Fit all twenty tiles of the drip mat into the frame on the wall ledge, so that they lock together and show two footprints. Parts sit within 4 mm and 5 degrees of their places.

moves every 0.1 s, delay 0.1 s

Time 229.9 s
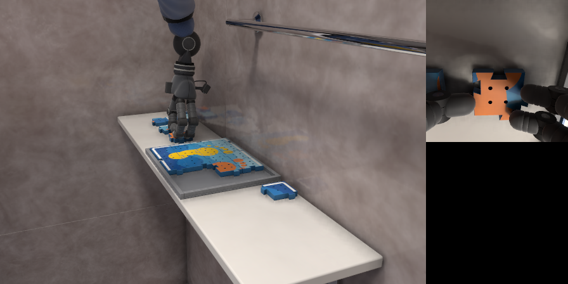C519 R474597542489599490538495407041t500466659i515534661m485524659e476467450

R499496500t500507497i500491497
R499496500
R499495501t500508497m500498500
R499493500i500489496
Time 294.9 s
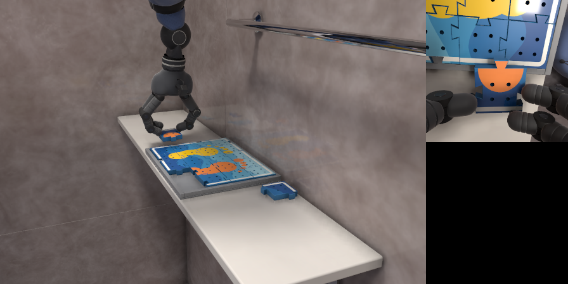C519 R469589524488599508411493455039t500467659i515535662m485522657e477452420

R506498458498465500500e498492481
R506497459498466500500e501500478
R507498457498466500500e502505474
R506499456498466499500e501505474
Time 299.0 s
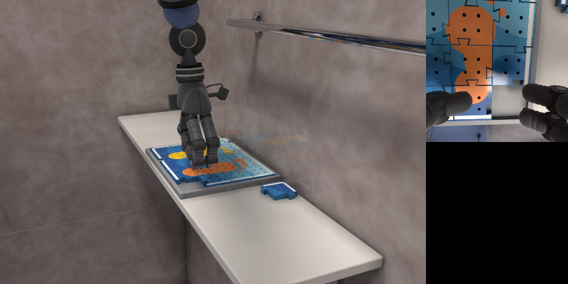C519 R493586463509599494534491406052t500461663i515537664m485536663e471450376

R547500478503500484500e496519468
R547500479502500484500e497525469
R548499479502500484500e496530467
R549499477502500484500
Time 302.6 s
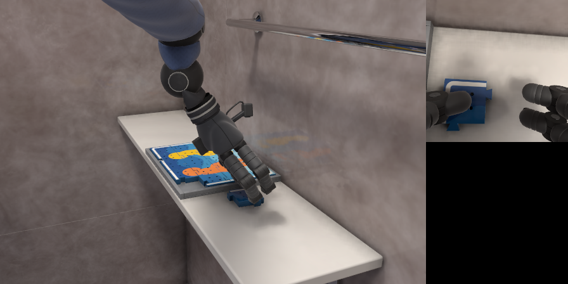C519 R519591436552586501529484406053t500461663i515537664m485537663e461474336

hold
R498492501
R498487504500500502500
R499490511499500511500
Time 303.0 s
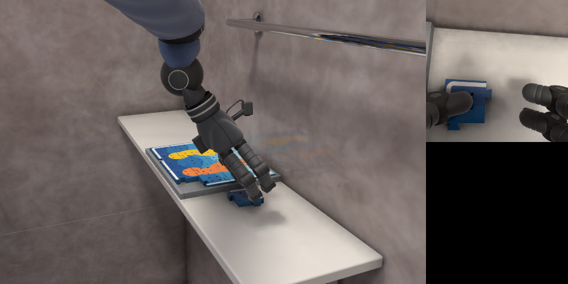C519 R519589436551586501529484406052t500461662i515537664m485537663e461474336

R500497519498500520500e514489527
R500503522498501524500e517490533
R498505521499501522500
R498506514499501515500
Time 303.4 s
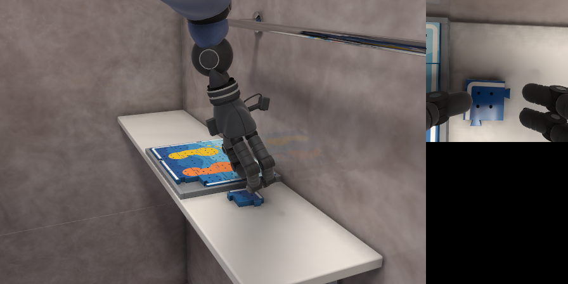C519 R519589444526597499532491406052t500461662i515537664m485537663e465469346

R498505506500500507500
R498503502500500503500
hold
hold
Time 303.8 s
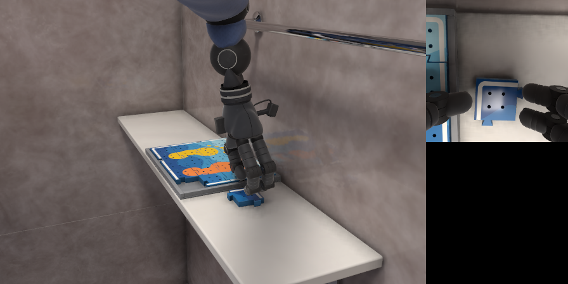C519 R518592446516599499532494405052t500461662i515537664m485537663e468470352

hold
R500502501
R500505501
R500508500
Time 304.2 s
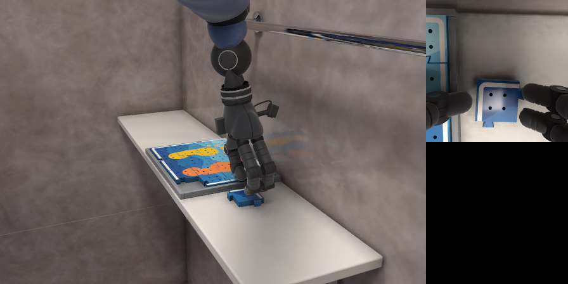C519 R518593446516599499532494405052t500461662i515537664m485537663e469470353

R499508500501500499500
R499506500
R499504500
R499502501
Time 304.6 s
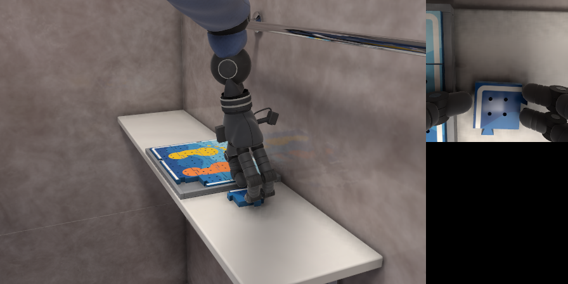C519 R518596446516599500532494405052t500462662i515537664m485537663e469472352

hold
hold
hold
R499500500499500500500t500507497i500492496m500492496
Rt500511497i500488497m500488497
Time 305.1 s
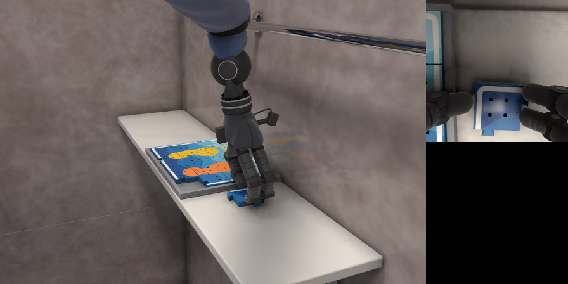C519 R518597446516599500532495405051t500463662i515537664m485537663e469473352

Ri500489497
Rt500496502i500490499m500502500
Rt500498500i500500499m500500499
Rt500499500i500501499m500498499
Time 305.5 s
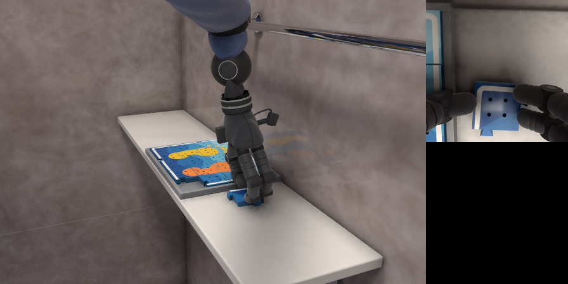C519 R518597446516599499532494405040t500466661i515525660m485534662e469472352

Rt500503497i500500499m500497497
hold
hold
Rm500496499
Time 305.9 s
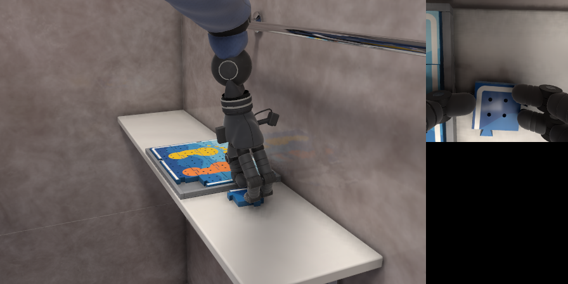C519 R518597446516599500532495405040t500466659i515524659m485534660e469473352

R499499500t500504499i500497500m500494500
hold
R499498500m500494499
R499497501
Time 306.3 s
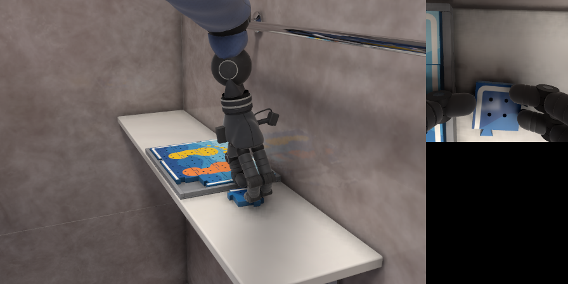C519 R518596446516599499532494405039t500466659i515522659m485534660e469472352

R499496501t500506498i500498499m500493498
R499495501
R499493501t500504498i500497499m500495499
R499490501t500502501i500499501m500498501
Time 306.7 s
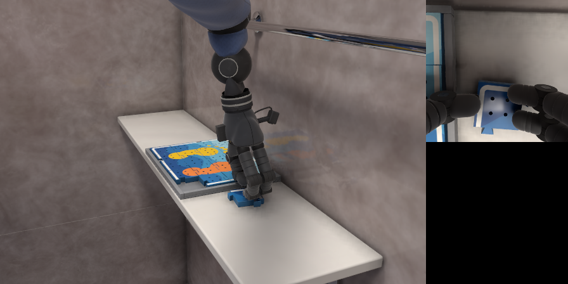C519 R518595446516599499532494405029t500472657i515520658m485527659e469472352

R499489501t500508502i500499502m500492502
R499489500t500502500i500499500m500499500
R499492500t500502501i500500501m500498501
Rt500499500i500499500m500499500
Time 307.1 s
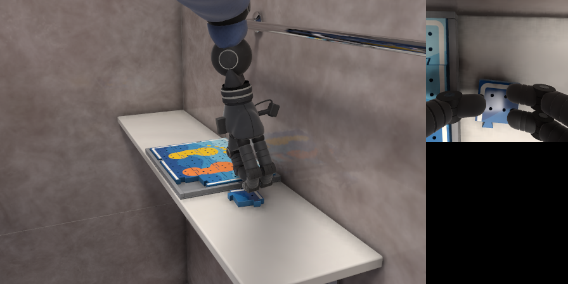C519 R519591446516599499532494405021t500477658i515519659m485523660e469470352

Rt500504499i500497499m500496499
Rt500503500i500500501m500497500
Rt500503499i500499499m500498499
Rt500499500i500501500m500501500
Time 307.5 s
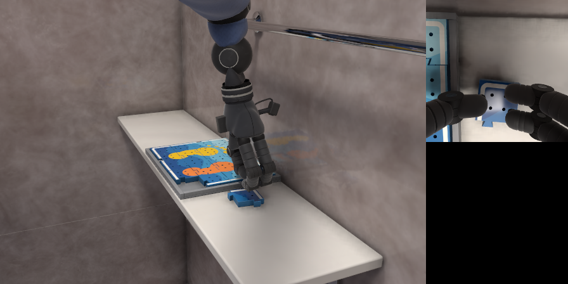C519 R519591446516599499532494405017t500479658i515518660m485520660e469470352

Rt500492502i500508502m500508502
Rt500485504i500517504m500514504
Rt500485504i500518504m500515504
hold
Rt500495501
